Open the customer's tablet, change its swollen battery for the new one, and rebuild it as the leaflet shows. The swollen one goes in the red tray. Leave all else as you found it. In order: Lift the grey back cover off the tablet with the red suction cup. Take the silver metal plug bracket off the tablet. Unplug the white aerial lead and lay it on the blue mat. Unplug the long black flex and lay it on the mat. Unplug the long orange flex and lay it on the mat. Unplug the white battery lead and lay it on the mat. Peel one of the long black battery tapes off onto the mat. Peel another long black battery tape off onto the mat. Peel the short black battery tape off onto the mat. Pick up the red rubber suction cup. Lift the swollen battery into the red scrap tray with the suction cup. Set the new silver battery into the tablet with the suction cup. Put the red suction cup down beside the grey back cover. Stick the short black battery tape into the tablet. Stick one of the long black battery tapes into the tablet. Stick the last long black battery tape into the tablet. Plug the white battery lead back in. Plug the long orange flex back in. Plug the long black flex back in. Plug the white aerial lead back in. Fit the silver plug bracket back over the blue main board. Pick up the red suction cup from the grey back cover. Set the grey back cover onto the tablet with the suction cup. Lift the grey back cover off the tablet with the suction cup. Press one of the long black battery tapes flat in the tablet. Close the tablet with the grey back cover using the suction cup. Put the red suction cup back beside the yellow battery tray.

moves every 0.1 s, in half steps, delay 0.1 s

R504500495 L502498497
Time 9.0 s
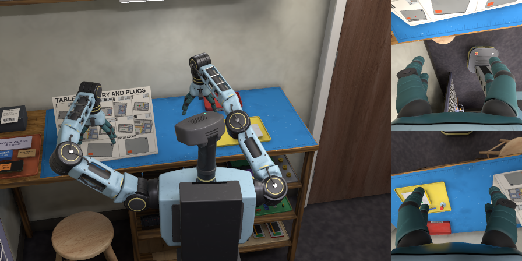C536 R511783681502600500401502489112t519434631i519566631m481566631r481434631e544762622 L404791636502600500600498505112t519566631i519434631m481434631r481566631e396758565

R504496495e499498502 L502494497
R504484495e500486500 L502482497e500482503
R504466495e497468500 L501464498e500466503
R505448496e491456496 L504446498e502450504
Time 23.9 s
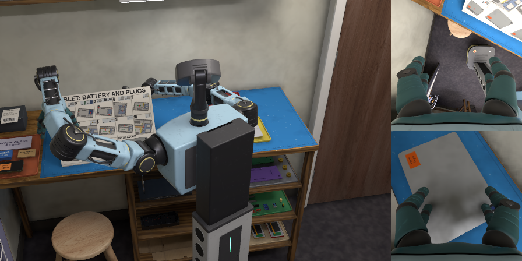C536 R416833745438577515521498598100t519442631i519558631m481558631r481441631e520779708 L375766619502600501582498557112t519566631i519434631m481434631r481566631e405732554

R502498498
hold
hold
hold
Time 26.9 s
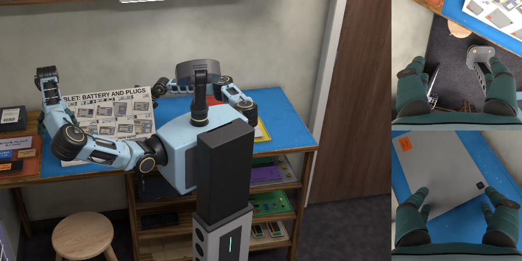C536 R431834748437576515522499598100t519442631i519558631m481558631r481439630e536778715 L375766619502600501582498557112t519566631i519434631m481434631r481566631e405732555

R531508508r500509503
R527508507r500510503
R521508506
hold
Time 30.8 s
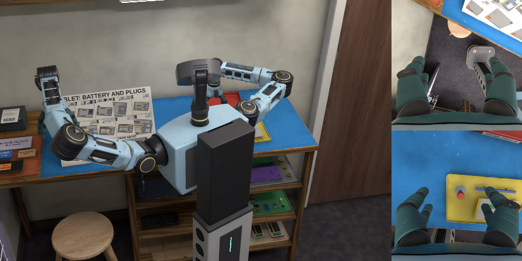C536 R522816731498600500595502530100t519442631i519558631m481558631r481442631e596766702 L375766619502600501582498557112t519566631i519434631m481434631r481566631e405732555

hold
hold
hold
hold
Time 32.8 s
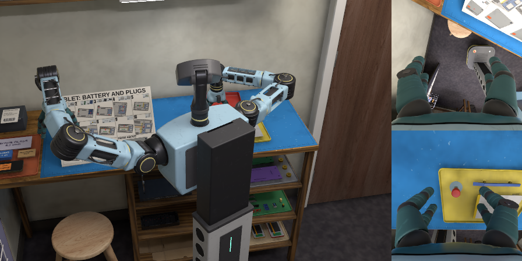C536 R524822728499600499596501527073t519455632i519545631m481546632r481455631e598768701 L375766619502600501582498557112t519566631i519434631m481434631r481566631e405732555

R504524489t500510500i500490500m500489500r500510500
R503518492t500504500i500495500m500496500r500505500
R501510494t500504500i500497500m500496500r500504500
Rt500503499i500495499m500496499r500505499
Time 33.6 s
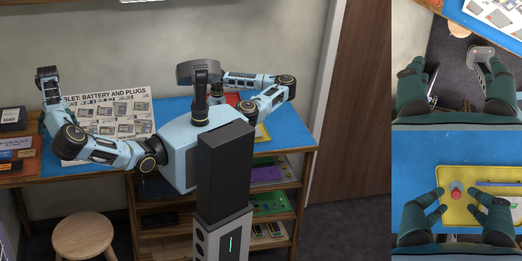C536 R524827727499600499596502527041t519470630i519527630m481529630r481473630e599769700 L375766619502600501582498557112t519566631i519434631m481434631r481566631e405732555

Ri500506501r500494501
R501500496
R501502492
R504506489502502500500
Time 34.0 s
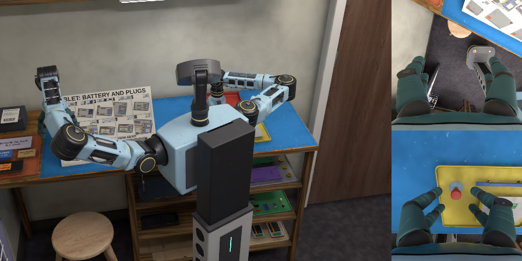C536 R524827727499600499596502527049t519467631i519533631m481532631r481467631e599769700 L375766619502600501582498557112t519566631i519434631m481434631r481566631e405732555

R505510485
R505512485
R503514484
R502516486
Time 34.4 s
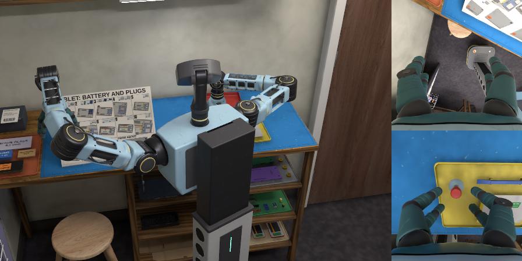C536 R525829725498600499597502526050t519467631i519533631m481532631r481467631e600769699 L375766619502600501582498557112t519566631i519434631m481434631r481566631e405732555

R502518490
R503518494
R503518496
R502516498
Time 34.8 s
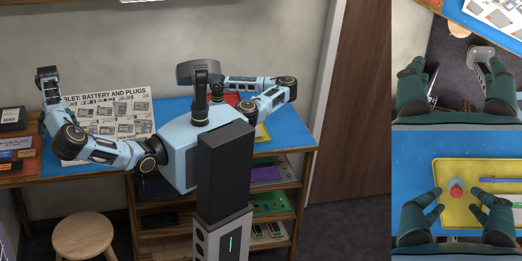C536 R525832723499600499597502526050t519467631i519533631m481532631r481467631e600770699 L375766619502600501582498557112t519566631i519434631m481434631r481566631e405732555

R500514498
hold
R500506498
hold
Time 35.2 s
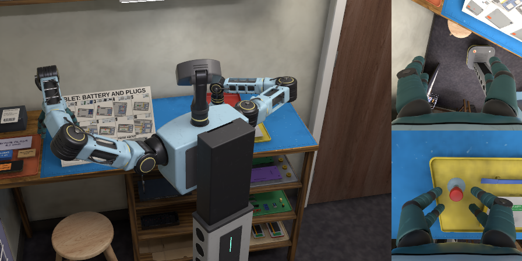C536 R525834723499600499597502526050t519467631i519533631m481532631r481467631e600770699 L375766619502600501582498557112t519566631i519434631m481434631r481566631e405732555

hold
hold
Rt500505500i500495500m500495500r500505500
hold
Rt500505500i500495500r500505500
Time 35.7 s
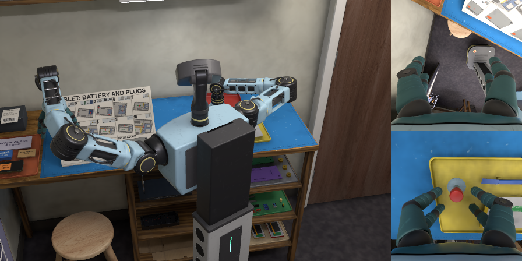C536 R525834723498600499597502526046t519469631i519531631m481531631r481469631e600770699 L375766619502600501582498557112t519566631i519434631m481434631r481566631e405732555

Rt500505500i500495500m500496500r500505500
Rt500504500i500495500m500496500r500505500
Rt500504500i500495500m500496500r500505500
Rt500504500i500495500m500496500r500505500
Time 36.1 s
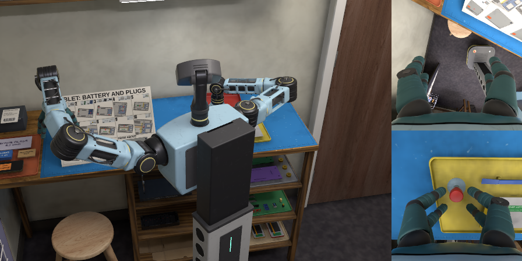C536 R525834723498600499597502526034t519475631i519525631m481526631r481475631e600770699 L375766619502600501582498557112t519566631i519434631m481434631r481566631e405732555

Rt500504500i500495500m500496500r500505500
Rt500504500i500495500m500496500r500505500
Rt500504500i500495500m500496500r500505500
Rt500504500i500495500m500496500r500505500
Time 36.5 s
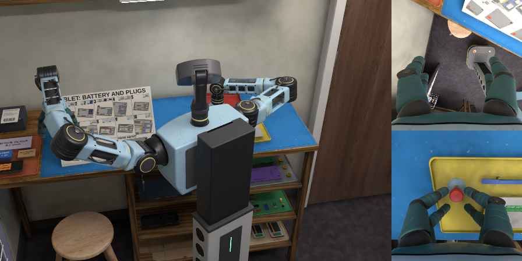C536 R525834723498600499597502526024t519480631i519520631m481521631r481480631e600770699 L375766619502600501582498557112t519566631i519434631m481434631r481566631e405732555

Rt500504500i500495500m500496500r500505500
Rt500504500i500495500m500496500r500505500
Rt500504500i500495500m500496500r500505500
Rt500504500i500495500m500496500r500505500
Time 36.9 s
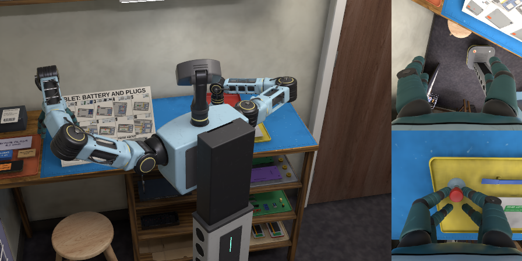C536 R525834723498600499597502526013t519484631i519514631m481517631r481486631e600770699 L375766619502600501582498557112t519566631i519434631m481434631r481566631e405732555

Rt500504500i500495500m500501500r500505500
Rt500499500i500501500r500505500
Rr500505500
Ri500500499r500505500
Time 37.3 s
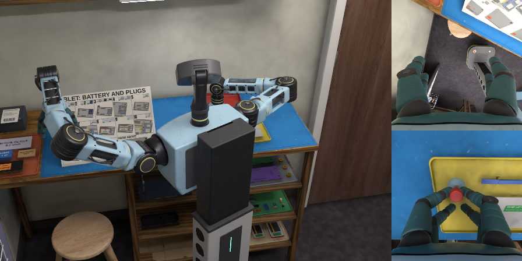C536 R525834723498600499597502526011t519485631i519513631m481517631r481492631e600770699 L375766619502600501582498557112t519566631i519434631m481434631r481566631e405732555

Rt500510496i500484493m500486495r500512494
Rt500520491i500471484m500473486r500524484
Rt500526486i500463475m500465478r500530475
Ri500465476m500470481r500527479
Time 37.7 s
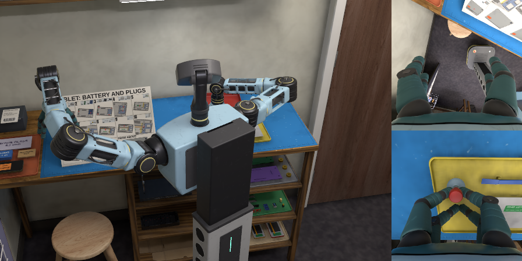C536 R525834723498600499597502526006t519488630i519510630m481510628r481500628e600770699 L375766619502600501582498557112t519566631i519434631m481434631r481566631e405732555

R500496498
R500492500t500523487r500526480
R500490500
R502488500
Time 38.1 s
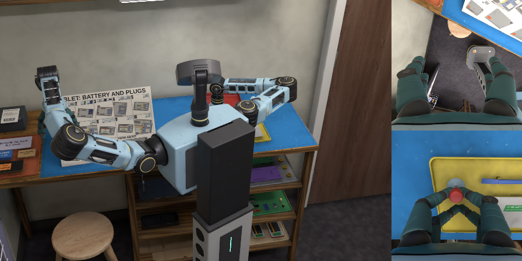C536 R525834723499600499597502526005t519488630i519510630m481510628r481500628e600770699 L375766619502600501582498557112t519566631i519434631m481434631r481566631e405732555

R502488498
R502488498
R500488498
R500488498
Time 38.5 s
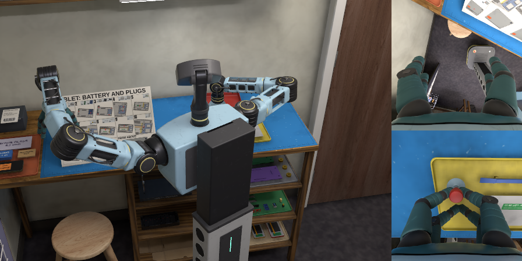C536 R525832723498600499597502526005t519488630i519510630m481510628r481500628e600770699 L375766619502600501582498557112t519566631i519434631m481434631r481566631e405732555

R500488498
hold
hold
hold
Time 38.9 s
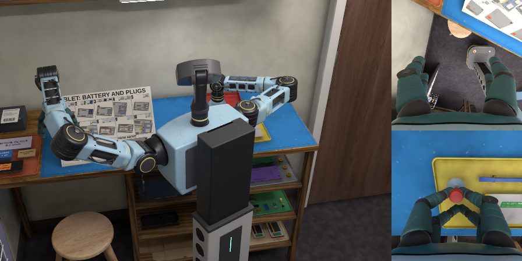C536 R525830723498600499597502526005t519488630i519510630m481510628r481500628e600769699 L375766619502600501582498557112t519566631i519434631m481434631r481566631e405732555

hold
R498480502
R491462503
R480450511
R467452516e467480525
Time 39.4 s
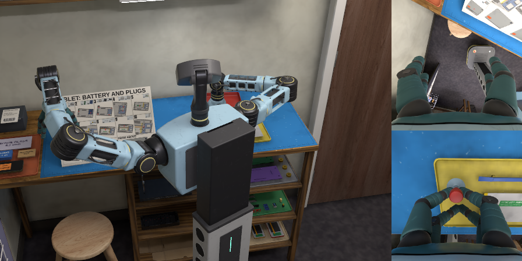C536 R524827724498600499597502526005t519488630i519510630m481510628r481500628e599769700 L375766619502600501582498557112t519566631i519434631m481434631r481566631e405732555

R448460527
R433468535
R422476539
R415482542
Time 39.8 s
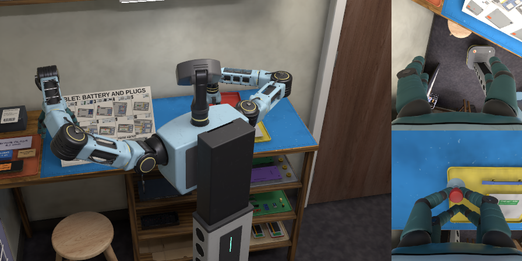C536 R514820729499600499597501526005t519488630i519510630m481510628r481500628e590765707 L375766619502600501582498557112t519566631i519434631m481434631r481566631e405732555

R413484542
R413484542
R413484542
R415484542
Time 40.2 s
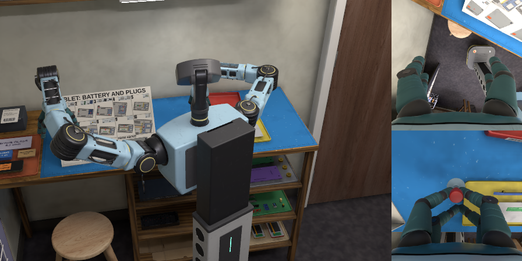C536 R499818737499600499597501526005t519488630i519510630m481510628r481500628e575763714 L375766619501600501582498557112t519566631i519434631m481434631r481566631e405732555

R420484539e413486519
R427486536e418486514
R438488532
R449490525
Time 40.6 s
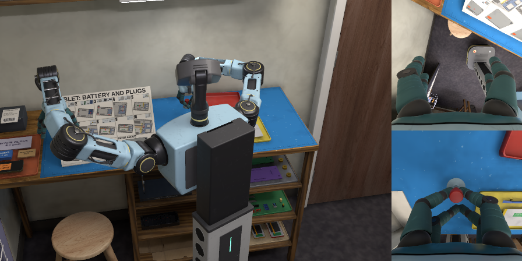C536 R488816742499600499597501526005t519488630i519510630m481510628r481500628e562761717 L375766619502600501582498557112t519566631i519434631m481434631r481566631e405732555

R469494517
hold
R497498504
hold
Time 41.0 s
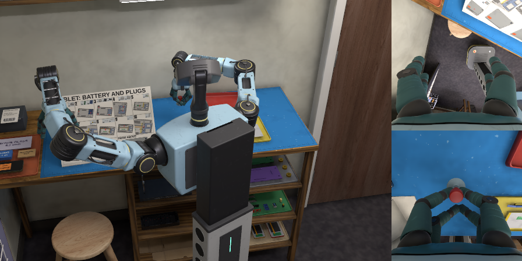C536 R482815745499600499597501526005t519488630i519510630m481510628r481500628e557760717 L375766619502600501582498557112t519566631i519434631m481434631r481566631e405732555

hold
R502500498502500500500
Rt500522488i500465475
hold
R502498498
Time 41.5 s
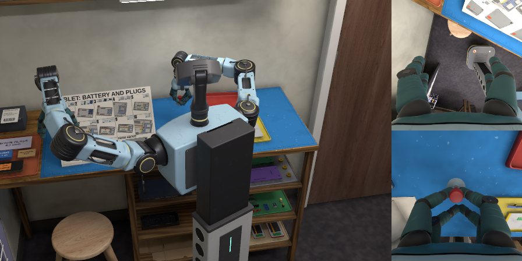C536 R482815745499600500597501526005t519488630i519510630m481510628r481500628e557760717 L375766619502600501582498557112t519566631i519434631m481434631r481566631e405732555

L502498498
Re498498502 L502494498e500492502
R502500498e498494502 L502486498e500486502
Re498488502 L502478498e500478502
Re498484502 L502472498e500472502
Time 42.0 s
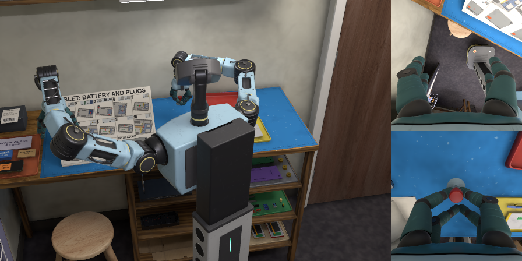C536 R482815745499600500597501526005t519488630i519510630m481510628r481500628e557759717 L375764619502600501582498557112t519566631i519434631m481434631r481566631e405731555

Re496478501 L502466498e500464502
Re496476501 L502460498e500458502
R502502500e496472501 L502454498e500452502
Re496470501 L502450498e500448502
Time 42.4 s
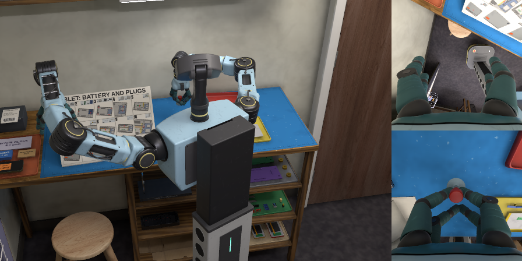C536 R482815745499600500597501526005t519488630i519510630m481510628r481500628e557756717 L375759619502600501582498557112t519566631i519434631m481434631r481566631e405725555

Re496468501 L504446499e500446502
Re496468501 L504444499e499444504
Re494468501 L502442498e499444504
Re494466501 L502444498e499444504
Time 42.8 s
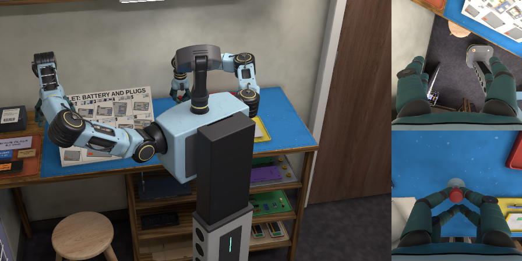C536 R482815746499600500597501526005t519488630i519510630m481510628r481500628e556750718 L375750619502600501582498557112t519566631i519434631m481434631r481566631e405716555

R502498498e494466501 L502444498e499444504
Re492468501 L502448498e500446502
Re492470501 L502450498e500448502
R502498498e492472501 L502454498e500452502
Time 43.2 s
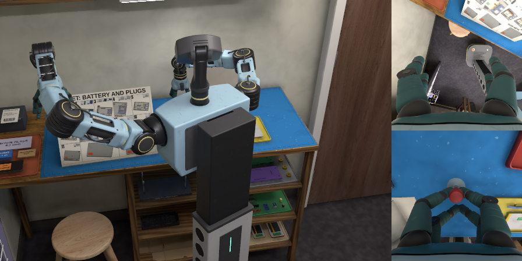C536 R482815746499600500597501526005t519488630i519510630m481510628r481500628e555745718 L375741619502600501582498557112t519566631i519434631m481434631r481566631e405707555

Re492476499 L502460498e500458502
Re494480499 L502466498e500466502
Re494486499 L502474498e499474504
R502496498 L502480498e499480504
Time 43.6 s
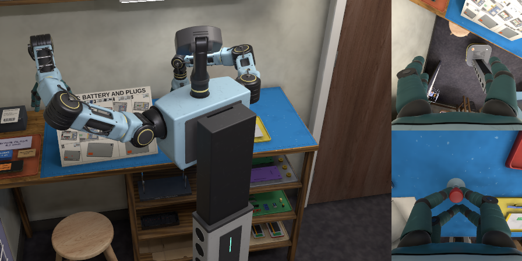C536 R482815746499600500597501526005t519488630i519510630m481510628r481500628e554741718 L375735619502600501582498557112t519566631i519434631m481434631r481566631e405701554

hold
hold
hold
hold
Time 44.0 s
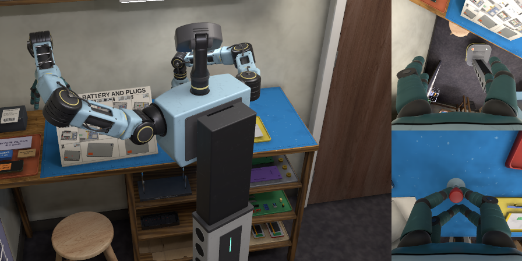C536 R482815745499600500597501526005t519488630i519510630m481510628r481500628e554740718 L375733619502600501582498557112t519566631i519434631m481434631r481566631e405700554

R504498499
B500500501
R508498499 B500500502
R510498500 B500500503
R512498500500502500500 B500500504
R514500501 B500500506
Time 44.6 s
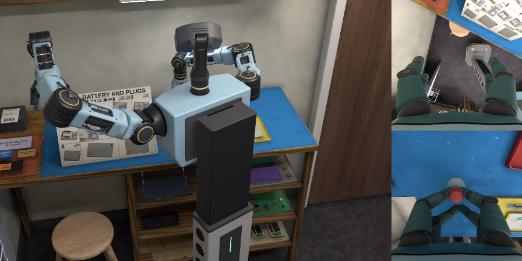C536 R482815745499600500596501526005t519488630i519510630m481510628r481500628e555740718 L375733618502600501582498557112t519566631i519434631m481434631r481566631e405700554

R518500501500504500500 B501500507
R522500502500504500500 B501500508
R524498503500504500500 B500500509
R528498504500506500500 B500500510
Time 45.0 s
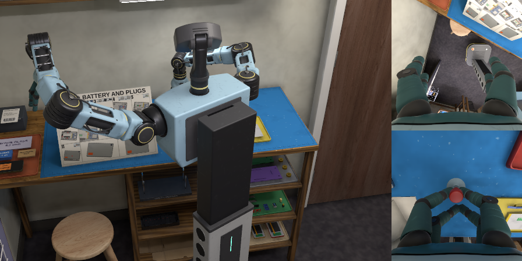C536 R481815746499600500596501527005t519488630i519510630m481510628r481500628e554740719 L374733614502600501580498559112t519566631i519434631m481434631r481566631e406700551

R530498502500506500500 L505498497 B501500511
R532498503500506500500 B501500512
R534500504498506500500 B500499513
R536498502498506500500 B500499513
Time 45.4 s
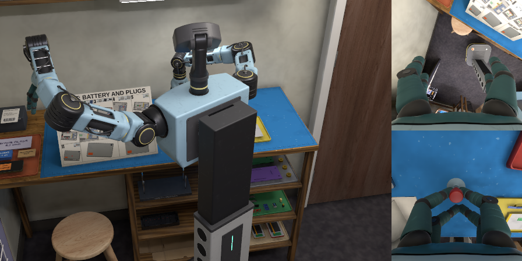C536 R481815745499600500596501527005t519488630i519510630m481510628r481500628e554740720 L374733610502600501578498562112t519566631i519434631m481434631r481566631e408700548

R542498504500508500500 B501500514
R544498505500508500500 B501500516
R544500506500508500500t500522489i500464474 B501500517
R546500505500510500500 B501500518
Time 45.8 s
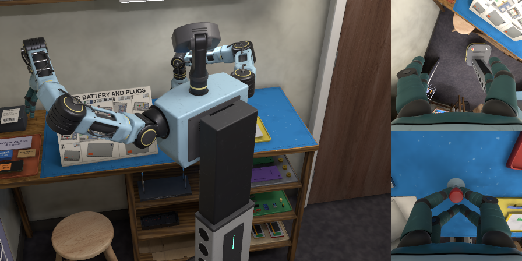C536 R481815745498600500596502527005t519488630i519510630m481510628r481500628e555739722 L373733604502600502576498565112t519566631i519434631m481434631r481566631e410700543

R550498506500510500500 B501500518
R553498506500510500500 B501499519
R555498505500510500500 B501499520
R557500507500510500500 B501500521
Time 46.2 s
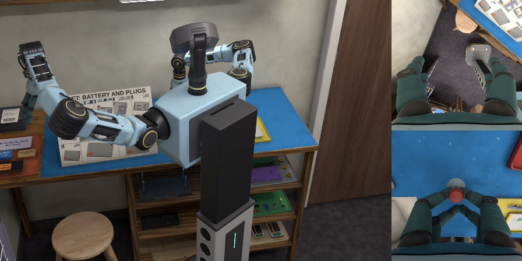C536 R481815745498600500596502527005t519488630i519509630m481510628r481500628e556739724 L374733596501600502571498570112t519566631i519434631m481434631r481566631e414700538

R557500507500510500500 B501500521
R557498506498512499500 B501500522
R560498506499512497500 B501500523
R562498506501512498500 B501500523
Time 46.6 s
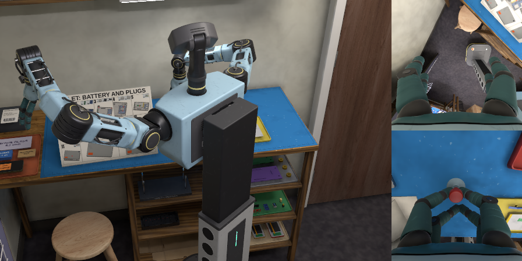C536 R481815745498600500596502527005t519488630i519509630m481510628r481500628e555739725 L374733588501600502567498574112t519566631i519434631m481434631r481566631e418700532

R564498508500512500500 B501499523
R565500507500512500500 B501499524
R566500509500512500500 B501500525
R566500506500512500500 B502500525
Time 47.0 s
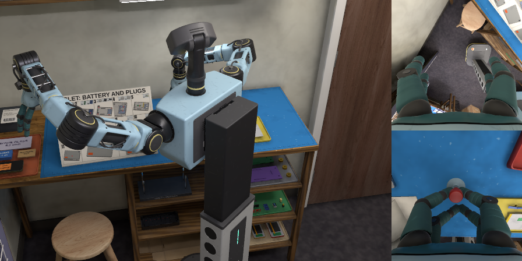C536 R481815745498600500596502527005t519488630i519509630m481510628r481500628e556739726 L375733579501600502562498579112t519566631i519434631m481434631r481566631e423700526

R566498507500512500500 B502500525
R567498507498514499500 B501499525
R569500509498514499500 B501499526
R572500508498514499500 B501500526
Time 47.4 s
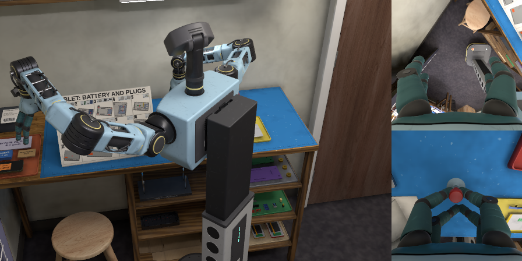C536 R481814745498600500596502527005t519488630i519509630m481510628r481500628e556739727 L377733569501600502556498583112t519566631i519434631m481434631r481566631e428700520

R570500508500512500500 B501500526
R569498507501512498500 B501500526
R569498508501514498500 B502499526
R569500509501514498500 B502500526
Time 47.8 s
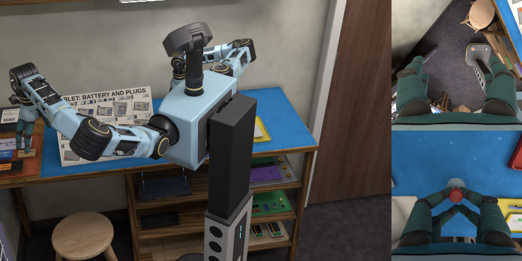C536 R481814745498600500596502527005t519488630i519509630m481510628r481500628e555739726 L380733559501600502549498587112t519566631i519434631m481434631r481566631e434700514

R570500509500514500500 B501500526
R570500507498514499500 B501500525
R569498506498512499500e553504468 B501499525
R569498507498512499500 B501499525
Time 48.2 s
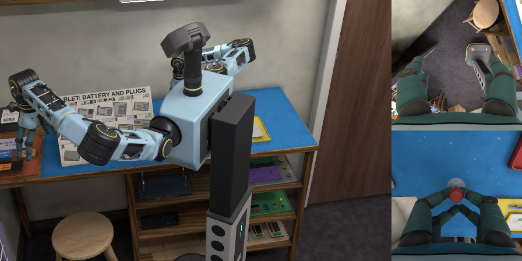C536 R481815745498600500596502527005t519488630i519509630m481510628r481500628e555738725 L383733548501600502542498591112t519566631i519434631m481434631r481566631e441700509

R566500509500512500500 B501500525
R567500508500514500500 B501500525
R564500507500514500500 B501500525
R565498507500512500500 B502499524
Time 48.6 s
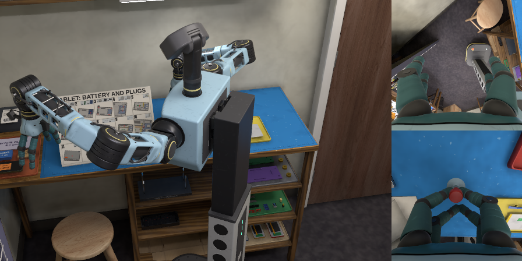C536 R481815745498600500596502527005t519488630i519509630m481510628r481500628e555739723 L387733540501600502536498593112t519566631i519434631m481434631r481566631e448700504

R564498507500512500500e545500466 B502499523
R562498509500512500500e546502466 B501500523
R559500507500512500500e540502467 B501500522
R559500505500510497500e540500469 B501500521
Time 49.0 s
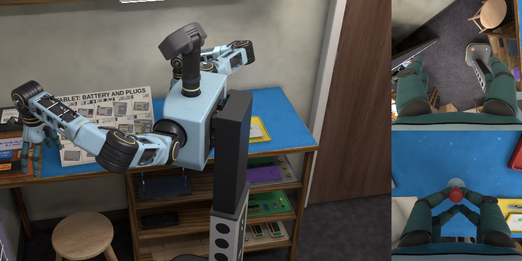C536 R481815745498600500596502527005t519488630i519509630m481510628r481500628e554739721 L391733532500600502529498596112t519566631i519434631m481434631r481566631e454700501

R558498505500510497500 B501499521
R556500507500510500500 B501500521
R555500506500510500500 B501500520
R552500507500510500500 B501500519
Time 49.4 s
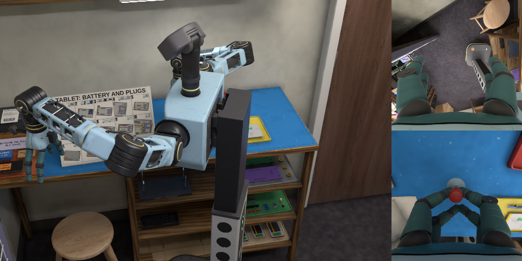C536 R481815745498600500596502527005t519488630i519509630m481510628r481500628e553738719 L395733526500600502524498597112t519566631i519434631m481434631r481566631e460699497

R549498504500510500500 B501499518
R546498505500510500500 B501500517
R545498507500508500500e528500474 B501500516
R542498507502508499500e526502474 B500500515
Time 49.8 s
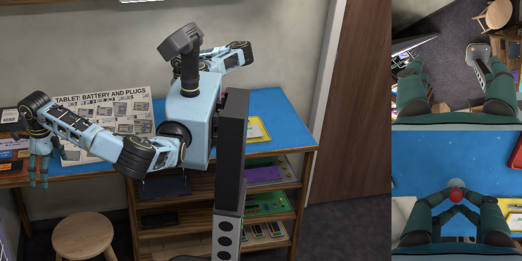C536 R481815745498600500596502527005t519488630i519509630m481510628r481500628e552737716 L399733519500600502518498598112t519566631i519434631m481434631r481566631e465699495

R540500504502508499500 B500499514
R537500504 B501500513
R537500504500506500500 B501500513
R531500503499506498500 B501500512
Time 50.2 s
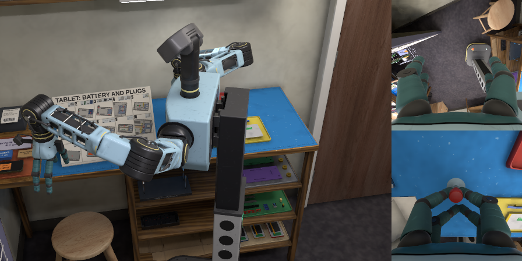C536 R482815745498600500596502527005t519488630i519509630m481510628r481500628e551737714 L402733516500600502515498599112t519566631i519434631m481434631r481566631e470700494

R528498503500506500500 B500500510
R528500503500506500500 B500500509
R525500503 B500500508
R523500502500504500500 B501500507
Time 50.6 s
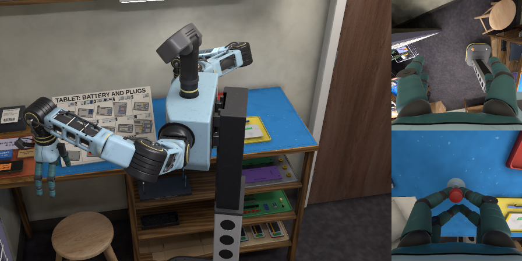C536 R482815745498600500596502526005t519488630i519509630m481510628r481500628e550736713 L405733513500600502512498599112t519566631i519434631m481434631r481566631e473700493

R517500501 B501500506
R513498502 B500499505
R510498501500502500500 B500500504
R510500501
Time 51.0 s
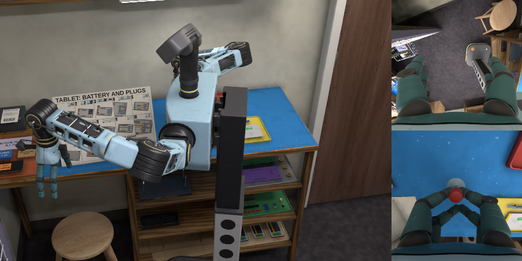C536 R482815745498600500596502527005t519488630i519509630m481510628r481500628e550736712 L406733511500600502510498599112t519566631i519434631m481434631r481566631e474700492

R507500500 B500500501
hold
hold
hold
